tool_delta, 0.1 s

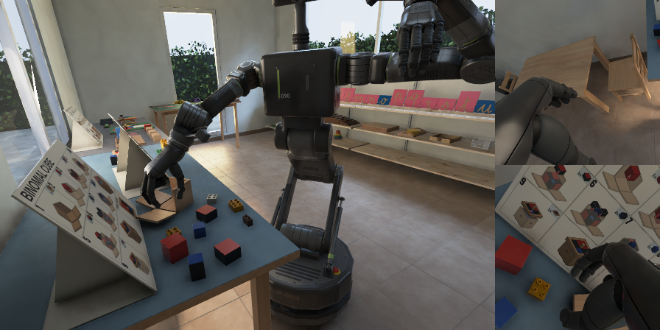R -231 302 605, 0 100 1, -82 1 -58, 46, tips 15 16 124, 24 77 125, 6 77 125, -10 40 66, -21 39 59. L 351 19 609, 0 100 0, 46 0 89, 96, tips 15 12 123, 21 -106 124, 4 -106 125, -13 -107 122, -28 -104 102. Base. Camera 1146, -2 34 94, 100 6 0

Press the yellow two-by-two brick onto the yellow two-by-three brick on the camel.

R528516534499500499499t500500500i500501500r500500500l500500500 L499500500 B500500500
